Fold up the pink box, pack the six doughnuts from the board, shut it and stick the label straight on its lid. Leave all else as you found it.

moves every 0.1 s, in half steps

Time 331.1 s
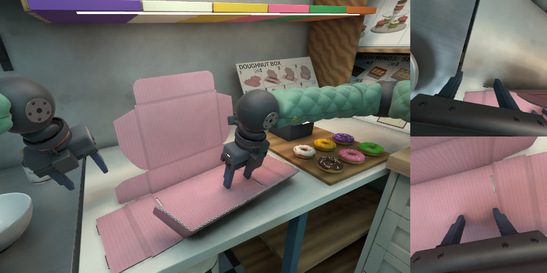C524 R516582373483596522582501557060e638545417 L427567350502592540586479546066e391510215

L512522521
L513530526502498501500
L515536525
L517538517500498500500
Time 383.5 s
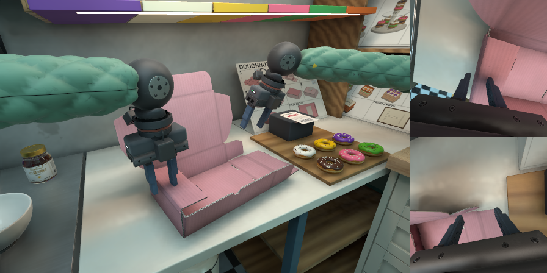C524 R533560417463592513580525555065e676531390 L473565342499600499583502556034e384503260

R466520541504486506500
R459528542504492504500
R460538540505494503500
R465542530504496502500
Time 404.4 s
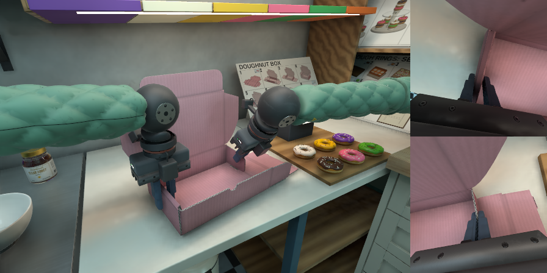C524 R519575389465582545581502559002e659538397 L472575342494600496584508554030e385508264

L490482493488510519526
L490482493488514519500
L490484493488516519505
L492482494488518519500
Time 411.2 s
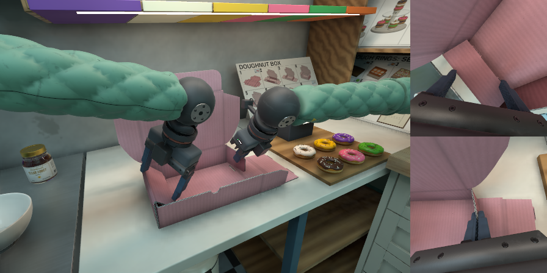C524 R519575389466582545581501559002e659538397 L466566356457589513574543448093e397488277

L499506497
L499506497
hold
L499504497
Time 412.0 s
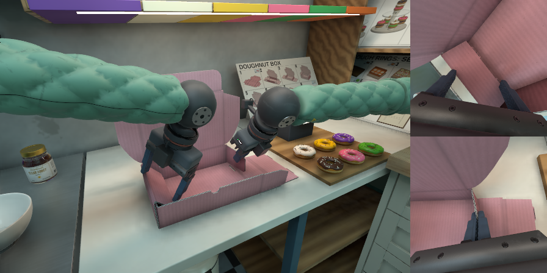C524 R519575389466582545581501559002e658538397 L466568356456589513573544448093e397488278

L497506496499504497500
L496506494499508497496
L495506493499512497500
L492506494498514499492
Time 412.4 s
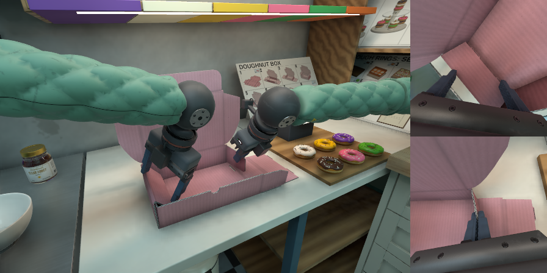C524 R519575389466582545581501559002e658538397 L465567356457589517570545445087e396489276

L492506494496516498500
L492506494496520498494
L490504493496522498500e488506483
L488506492496522498496
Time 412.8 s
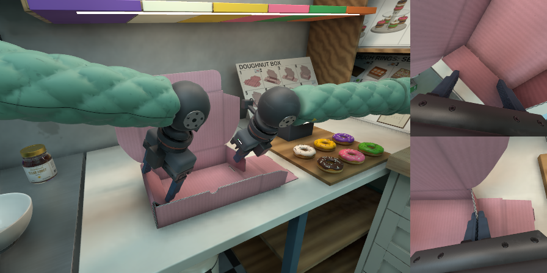C524 R519575389466582545581501559002e658538398 L464567356459589521564544437081e394488273

L490506493498520499500
L493506492498520499497
L491504491496522500500
L489506490496522500500
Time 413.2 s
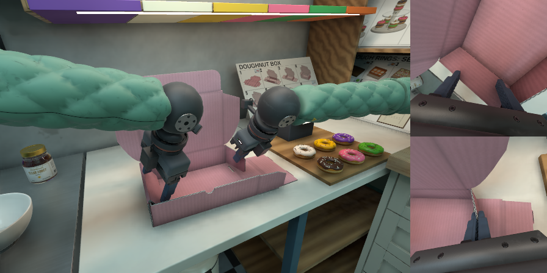C524 R519575389465582545580501560002e658538398 L463567356463589527554544428077e392489269

L490504493497518501500
L490504493499516502500
L492504494499514502500
L495504493499512502500
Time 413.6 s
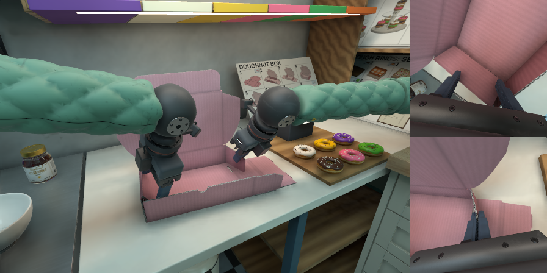C524 R519575389465583545580501560002e659538397 L461567356466589530546544423075e390489265

hold
L497502492500504500500
hold
hold
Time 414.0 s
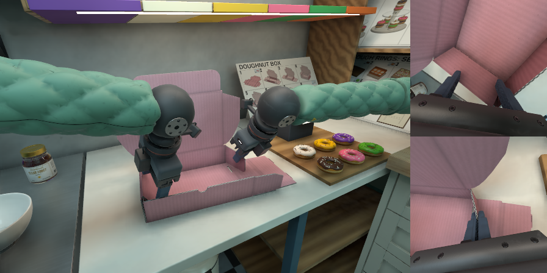C524 R519575389465583545580501560002e659538397 L461568356467589531545543422075e389490264

L498502495499502502500
hold
R499496497500500500500
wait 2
R501498498
R499496497500500500500
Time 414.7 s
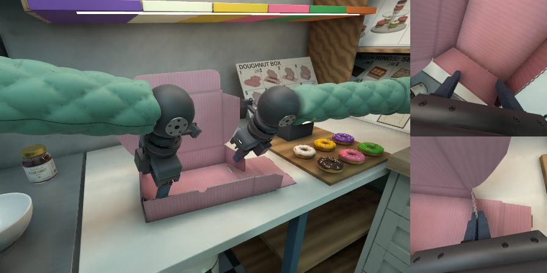C524 R519575389465583544580502560002e659538397 L461568356467589530544543421076e389490265

hold
L498500495
hold
R501498498502502501514 L498500495502500501505
R501498498502502501509 L502498501497502501500
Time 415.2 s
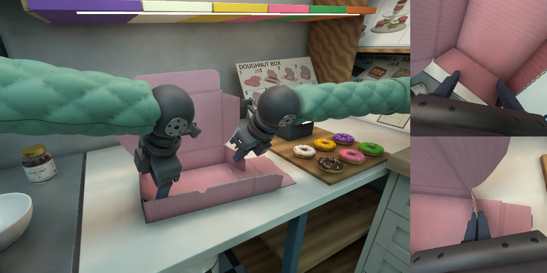C524 R519575389465583544580502560002e659538397 L461568356467589531544543422078e389490264

R500498500500500500525 L509496509491502500507
R500496500500502500500 L513492520491506500500
R504494502503504499524 L512488526496514500505
R502490501503504499500 L505490527497516501500
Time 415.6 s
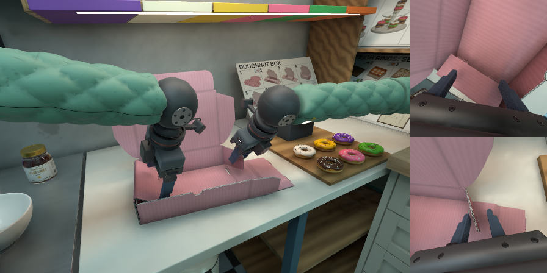C524 R519575389466582545581501559035e659538398 L463566361469591528539539416090e391489268

R500484500 L498494526500512500500
R499484497 L496496521500508500500
hold
hold
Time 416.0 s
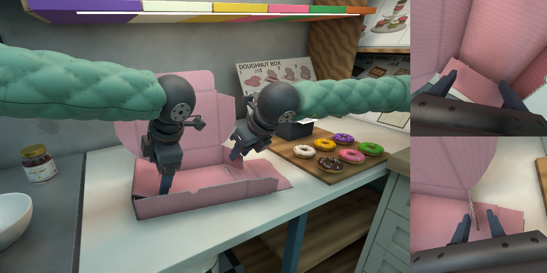C524 R519573389466582545581501559035e658537398 L463566365470591528534538414090e392489270

hold
R499486493496504498505
R500474487492508494500
R495462479487512491500
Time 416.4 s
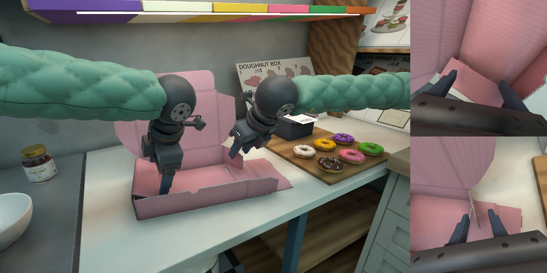C524 R519570389469584544583501556040e656536399 L463566365470591528534538414090e392489270

R490458475483514489507
R487460471479514488500
R486466469478512487507 L499498497
R484474470478512487500
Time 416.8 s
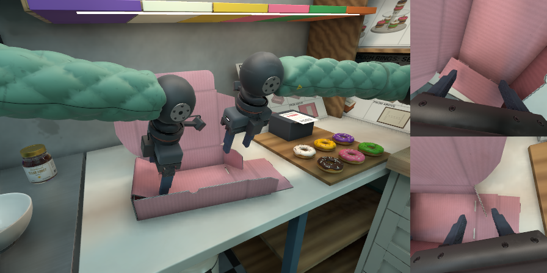C524 R516562384482593532588501547054e646532402 L463566365470591528535538414090e392489270

R478480469478514487507
R467492463477514488500
R459502457477514488507
R455510455476514490500
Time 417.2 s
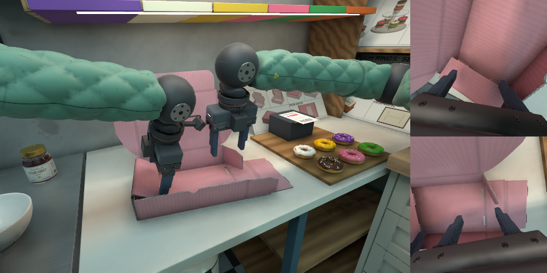C524 R509561378491598519592501539068e633532405 L463566365470591528535538414090e392489270

R456516458478512491500
R466538465481510493500e445526504
R478556476485508495500
R491566487490508497500
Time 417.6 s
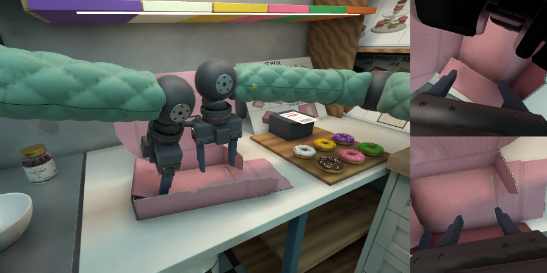C524 R502571372498600505595500530068e623536406 L463566365470591528535538414090e392489270

R497564492492506498505
R500552496
R499534497498502499500
R499516497500500500497
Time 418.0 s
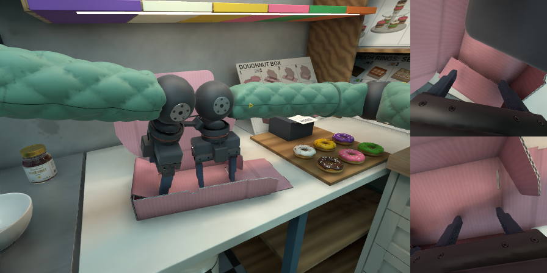C524 R501581372499600502596500528073e622543406 L463566365470591528535538414090e392489270

R499504497500500500500
hold
hold
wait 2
R501502498
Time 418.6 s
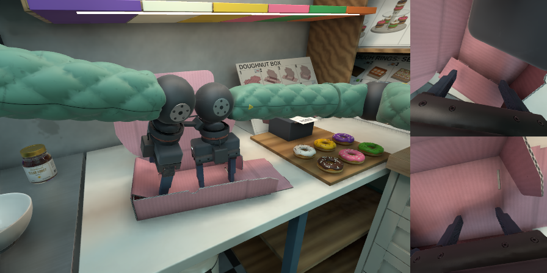C524 R501581372499600502596500528070e622543405 L463566365470591528535538414090e392489270

R501510498499498502500
R499516497498496504500
R499518497
R501520498
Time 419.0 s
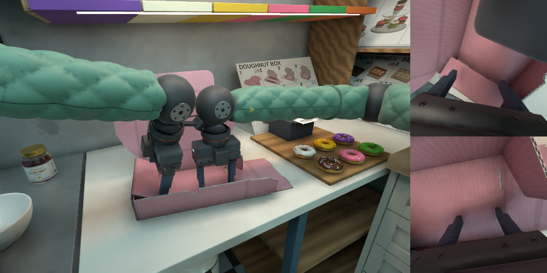C524 R501583372498600501595502530070e623544405 L463566365470591529535538414090e392489270

R499524497
R499526497
hold
hold
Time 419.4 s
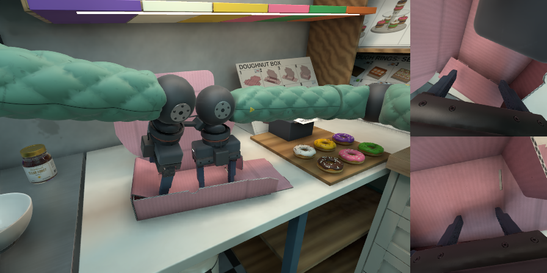C524 R501583372498600501595502530070e623545405 L463566365470591528535538414090e392489270

R501528498
hold
hold
R499526497
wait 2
L496492500503502499500
L491486500504502497500e493498488
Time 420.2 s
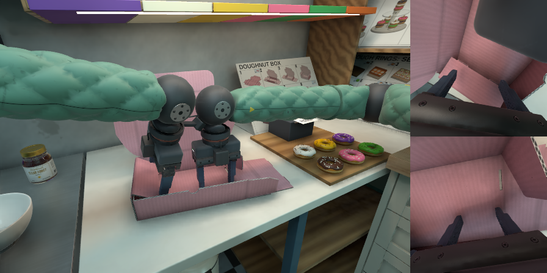C524 R501583372498600501596502530070e623545405 L463566365470591528535538414090e392490270

R499526497500500500500 L486482502503502499500
L483482503500504500500
L482486505500506500500
L483492503500506500500
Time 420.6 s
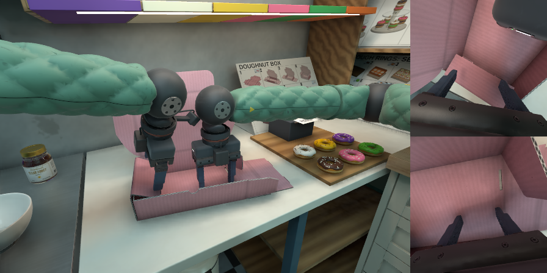C524 R501583372498600501596502530070e623544405 L460563366472591530533539414090e390488266

L484500501500504500500
L483506498500504500500
L479508496
L478508496
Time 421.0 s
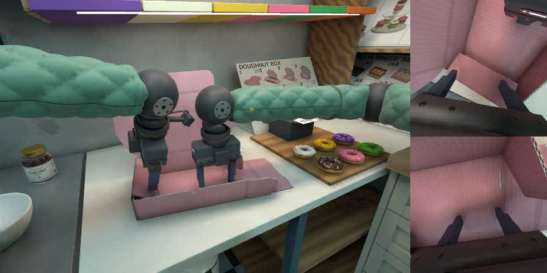C524 R501583372498600501596502530070e623544405 L457563366474591531531538413090e389490264

L476506495
L474508494500504504500
L473510496
R498498499 L501498498500500500500
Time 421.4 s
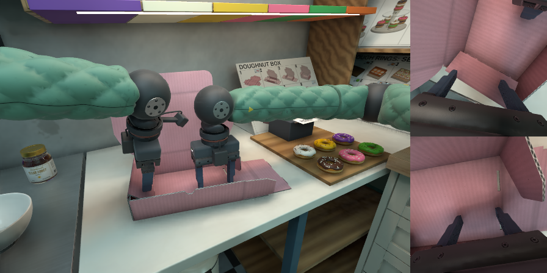C524 R501583371498600501596502530070e623544405 L454564366475592530532538413090e387490261

hold
hold
hold
hold
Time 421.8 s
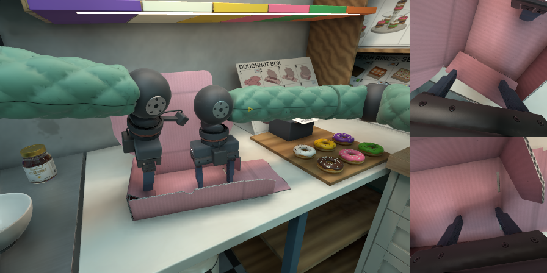C524 R501583372498600501596502530070e623544405 L454564366475592530533537413090e388490261

R502498496500500500503
R499498497500500500503 L502500496
R499498497500500500503
R501500498 L499500497502496501500
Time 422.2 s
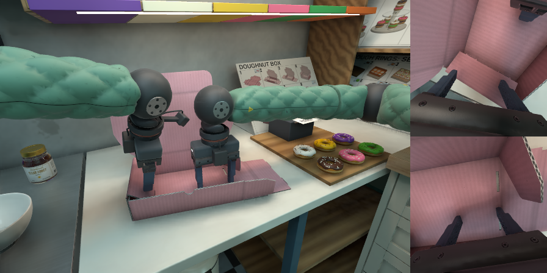C524 R501583371498600501596502530073e623544405 L454563366474592530532537413090e388490262

R501504498500500500497 L499498497504490500503
L497496496506482501503
L494498495508476502497
L492498494506474501500
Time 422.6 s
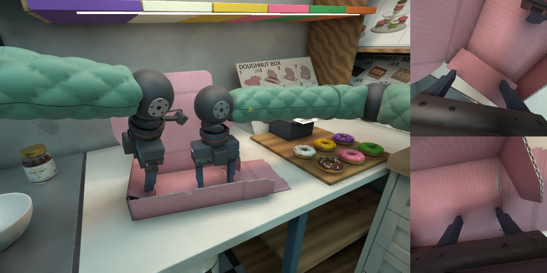C524 R501583371498600501596502530070e623544405 L454563365470591530541541419093e388490262

L493500492507472499492e503504508
L493498492506472496500
L493498492506472496500
L492498494504472496500
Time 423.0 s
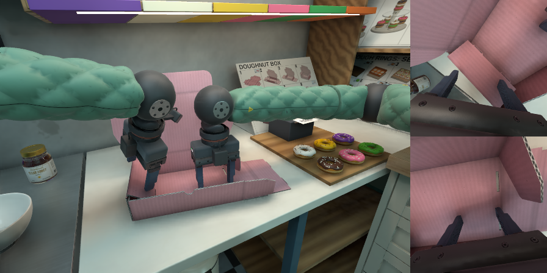C524 R501583371498600501596502530070e623544405 L452563362467590528556543429085e388490262

L493498492504472496495
L494500490504472497500
L495502488502472496500
L496502489503472495500e502506510
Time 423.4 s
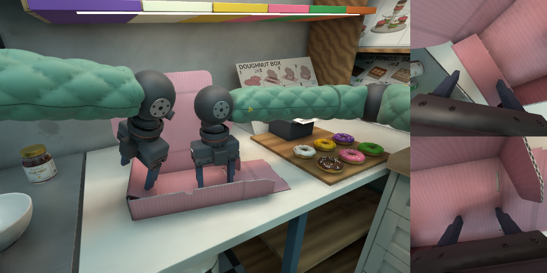C524 R501583371498600501596502530070e623544405 L451564359463590523572543445080e388491263

L495500491503472495494
L497500492502472496500
L498502490500472496495
L498502490499472497500
